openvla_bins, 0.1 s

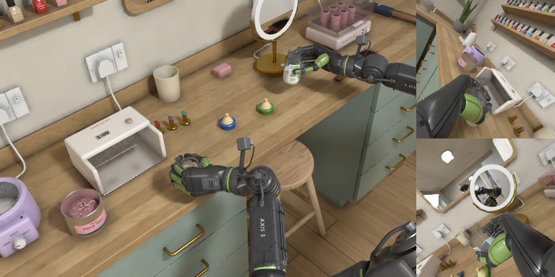R 250 -218 1284, -95 31 9, -18 -74 64, 43, tips 16 15 124, 20 73 125, 3 74 125, -13 71 121, -28 69 109. L -61 51 1077, -45 -38 81, 88 -35 32, 6, tips 17 -36 121, 20 -53 121, 4 -61 123, -12 -72 121, -29 -72 109. Camera 820, -8 -76 -65

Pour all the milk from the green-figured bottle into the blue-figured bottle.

120 130 126 135 121 123 75 128 128 128 128 128 128 128 128 128 128 128 128 128 128 128 142 120 136 129 136 135 0 128 128 128 128 128 128 128 128 128 128 128 128 128 128 128
